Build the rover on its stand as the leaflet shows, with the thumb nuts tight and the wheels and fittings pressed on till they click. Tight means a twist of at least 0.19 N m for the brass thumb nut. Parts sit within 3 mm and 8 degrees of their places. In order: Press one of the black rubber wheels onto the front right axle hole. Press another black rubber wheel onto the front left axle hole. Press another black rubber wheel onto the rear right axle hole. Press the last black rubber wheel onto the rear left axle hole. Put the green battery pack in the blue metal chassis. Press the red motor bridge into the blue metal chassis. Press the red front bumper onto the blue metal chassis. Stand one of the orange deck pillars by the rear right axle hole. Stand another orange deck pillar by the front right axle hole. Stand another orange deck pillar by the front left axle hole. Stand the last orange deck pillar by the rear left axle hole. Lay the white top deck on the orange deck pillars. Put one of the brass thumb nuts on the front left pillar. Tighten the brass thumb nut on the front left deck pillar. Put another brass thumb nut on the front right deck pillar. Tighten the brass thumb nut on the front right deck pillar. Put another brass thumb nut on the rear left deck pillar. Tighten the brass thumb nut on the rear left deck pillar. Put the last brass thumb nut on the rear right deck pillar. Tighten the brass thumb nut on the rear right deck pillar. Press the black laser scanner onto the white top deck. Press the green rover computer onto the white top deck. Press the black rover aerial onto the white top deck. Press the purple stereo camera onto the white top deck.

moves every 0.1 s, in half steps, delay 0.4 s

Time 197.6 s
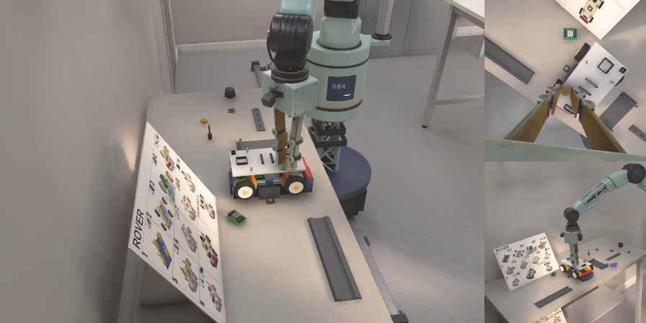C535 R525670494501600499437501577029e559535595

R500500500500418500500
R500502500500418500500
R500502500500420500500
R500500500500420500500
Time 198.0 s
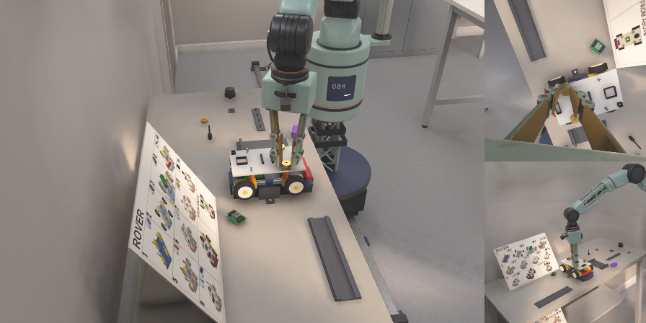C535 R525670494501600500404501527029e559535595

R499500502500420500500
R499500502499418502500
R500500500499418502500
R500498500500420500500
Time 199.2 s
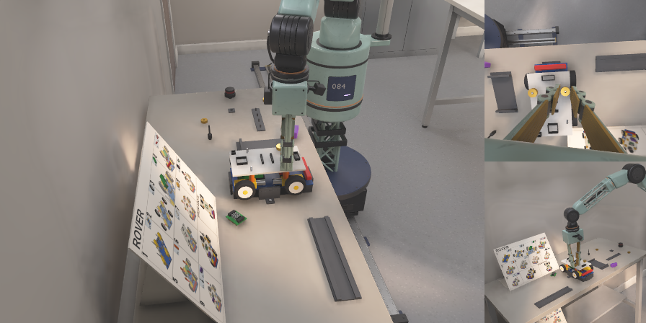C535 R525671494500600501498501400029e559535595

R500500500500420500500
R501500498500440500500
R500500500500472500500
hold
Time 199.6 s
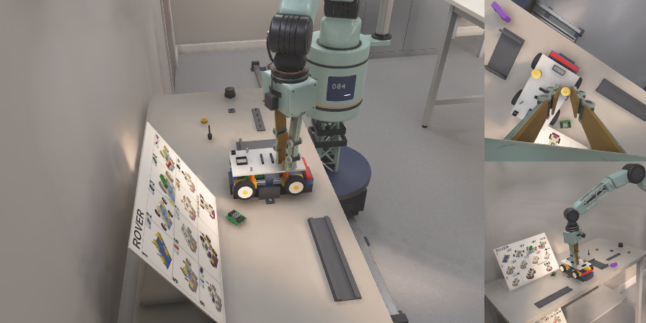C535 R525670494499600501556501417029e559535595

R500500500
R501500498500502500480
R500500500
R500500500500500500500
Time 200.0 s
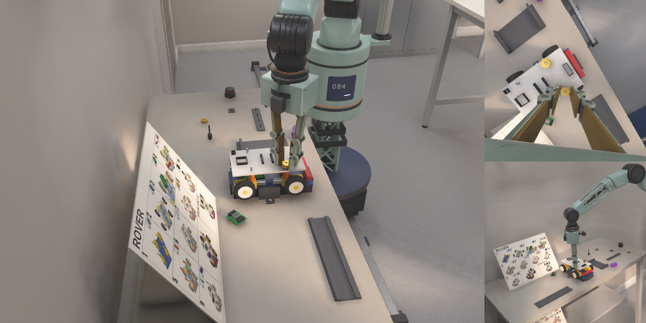C535 R525670494499600501581501442029e559535595

hold
hold
R500500500500522500500
R500500500500554500500
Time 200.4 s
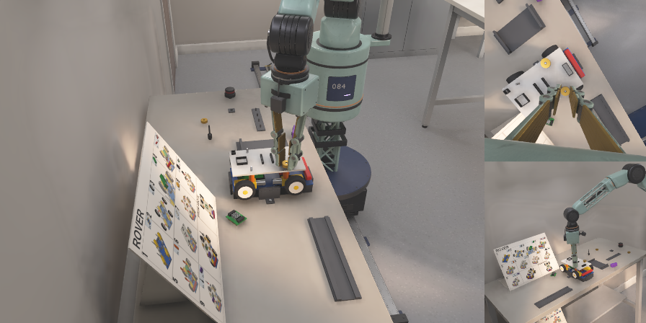C535 R525670494499600501581501441023e559535595

R500500500500576500500
R500500500500582500500
R500500500500584500500
R500500500500584500500
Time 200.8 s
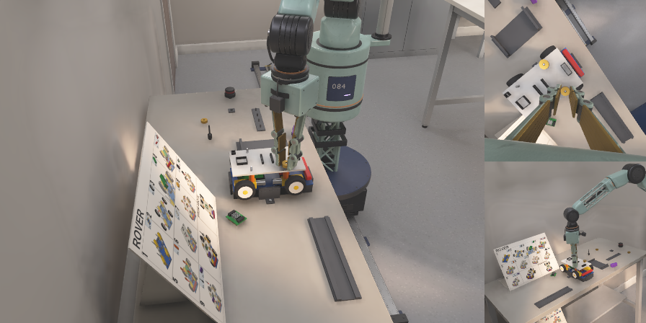C535 R525670494499600501577501436023e559535595

R500500500500582500500
R500500500500582500500
R500500500500582500500
R500500500500584500500
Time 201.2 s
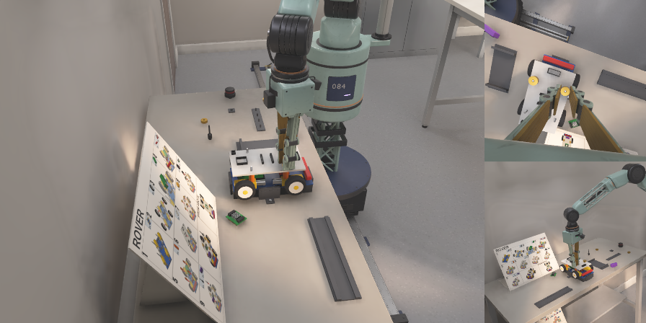C535 R525670494500600501520501402023e559535595

R500500500500584500500
R500500500500582500500
R500500500500582500500
R501500498500582500500
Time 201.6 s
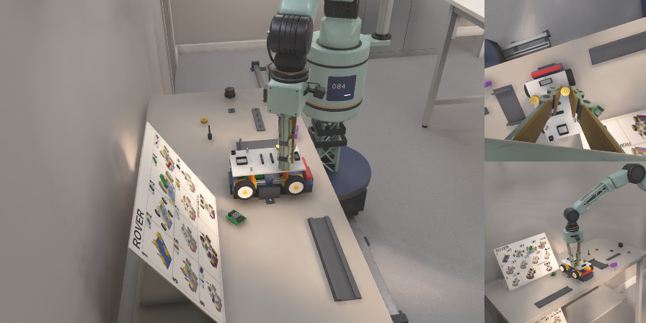C535 R525670494500600501460501408023e559535595

R501500498500584500500
R501500498500584500500
R500500500500582500500
R500500500500582500500
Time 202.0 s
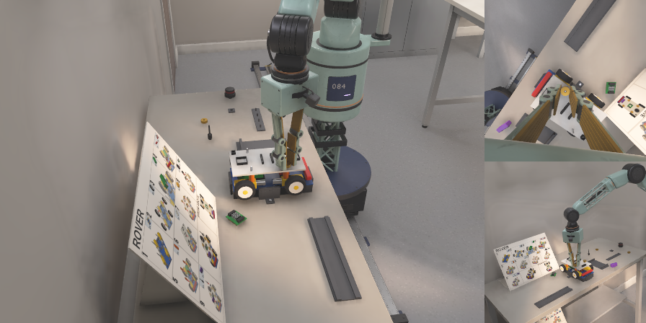C535 R525670494501600501418501442023e559535595

R500500500500582500500
R500500500500584500500
R500500500500584500500
R500500500500582500500
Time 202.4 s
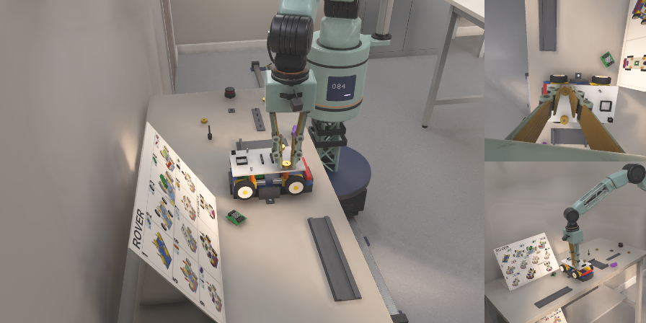C535 R525670494501600500400501508023e559535595

R500500500500582500500
R498500499500584500500
R497500501500584500500
R497500501500582500500
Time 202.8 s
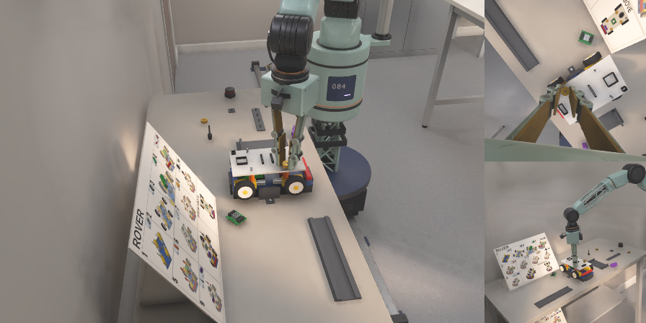C535 R525670494501600500424501565023e559535595

R499500502500582500500
R500500500500584500500
R500500500500584500500
R499500502500582500500
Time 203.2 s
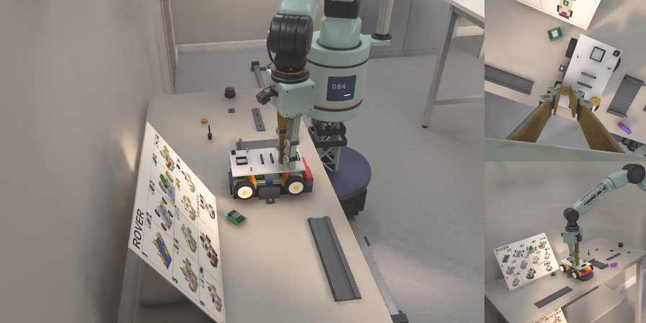C535 R525670494501600499469501595023e559535595

R499500502500582500500
R499500502500584500500
R499500502500582500500
R499500502500584500500
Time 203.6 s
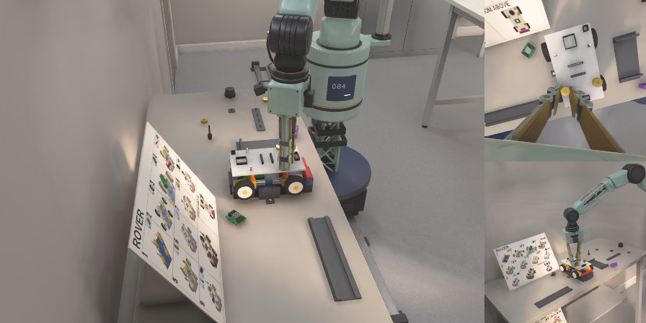C535 R525671494500600499538501593023e559535595

R499502502500584500500
R499502502502582501500
R499502502502576501500
R499502502500554500500
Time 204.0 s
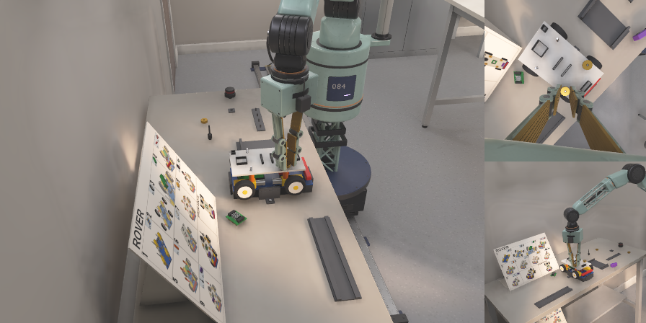C535 R525671494499600499584501554023e559535595

R499502502500532500514
R500502500500514500506
hold
hold
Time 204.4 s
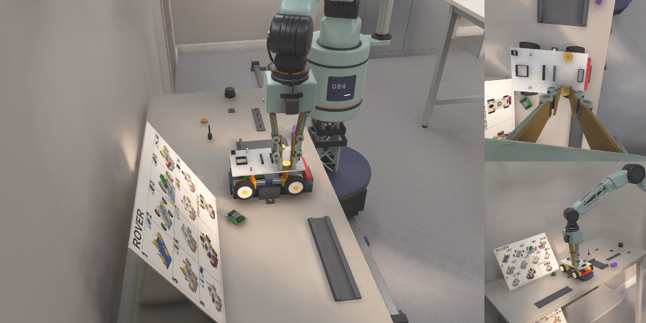C535 R525671494499600500600501499023e559535595

R502500501500490500500
R502498501500460500500
R500498500500430500500
R500500500500418500500
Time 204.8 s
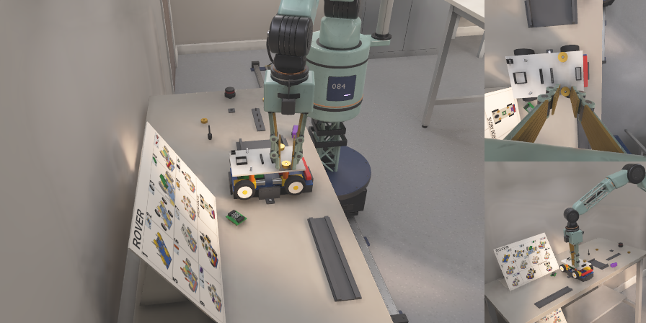C535 R525671494499600500599501489029e559535595

R500502500500418500500
R500500500500418500500
R500498500500420500500
R500500500500420500500
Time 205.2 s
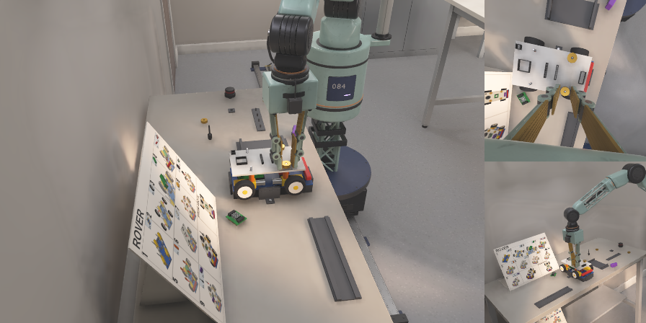C535 R525671494499600499597501524029e559535595

R500500500500420500500
R500500500500418500500
R500500500500418500500
R500500500500418500500
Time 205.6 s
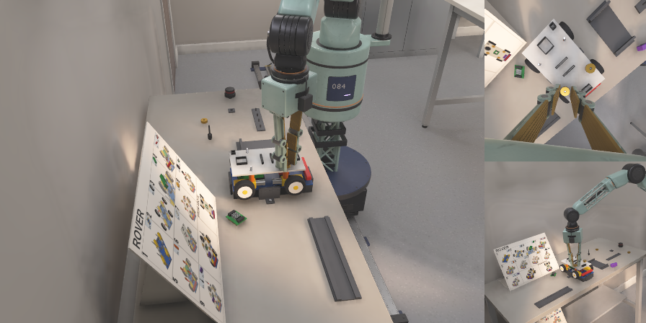C535 R525671494500600499566501575029e559535595

R498500499500420500500
R498500499500420500500
R500500500500420500500
R500500500500418500500
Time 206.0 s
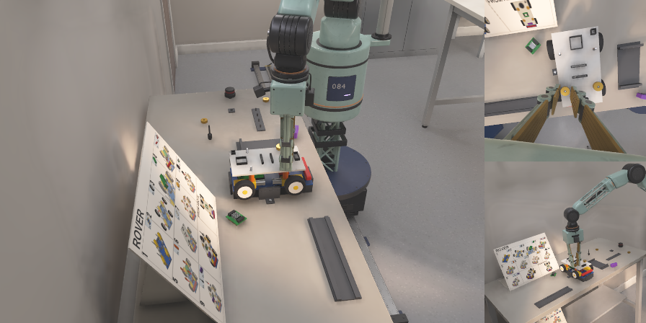C535 R525671494500600499511501599029e559535595

R500500500500418500500
R500500500499420502500
R502500501499420502500
R502498501500420500500
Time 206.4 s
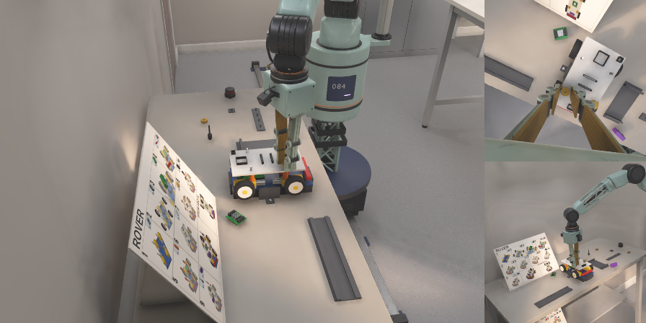C535 R525671494501600499452501588029e559535595

R498500499500418500500
R498502499500418500500
R500500500500418500500
R500500500500420500500
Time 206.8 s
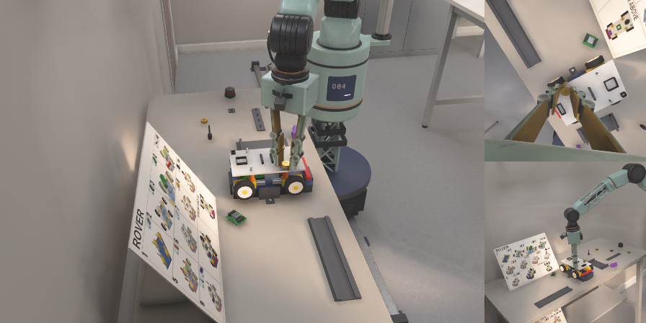C535 R525670494501600499411501545029e559535595

R500500500500420500500
R500500500500420500500
R502500501500418500500
R502498501500418500500
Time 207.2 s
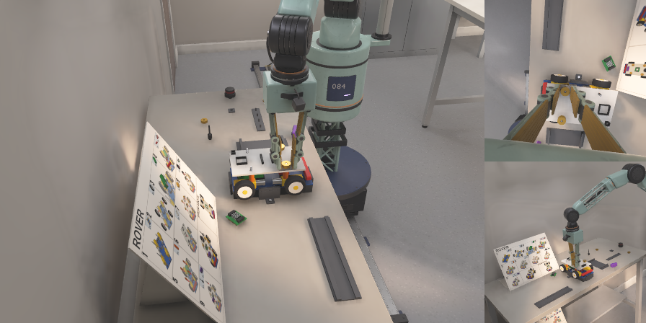C535 R525671494501600500401501485029e559535595

R500498500499418502500
R498500499499420502500
R500500500500420500500
R500500500500418500500
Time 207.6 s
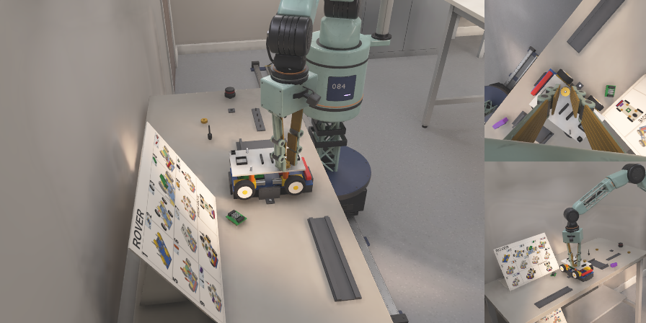C535 R525671494501600501427501431029e559535595

R500500500500418500500
R500500500500420500500
R500502500500420500500
R500500500500418500500
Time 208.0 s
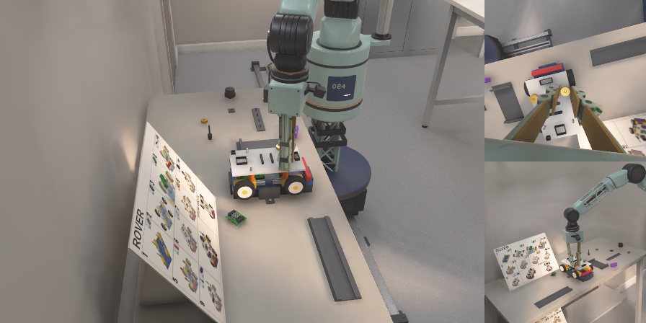C535 R525670494500600501480501402029e559535595

R500500500500418500500
R500500500500420500500
R500500500500436500500
R500500500500466500500
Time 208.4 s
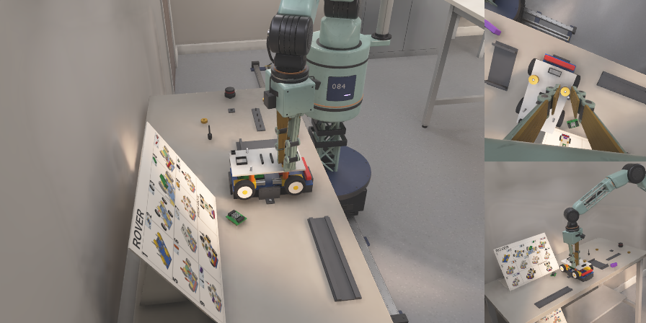C535 R525671494500600501540501408029e559535595

hold
hold
R500500500500502500480
hold
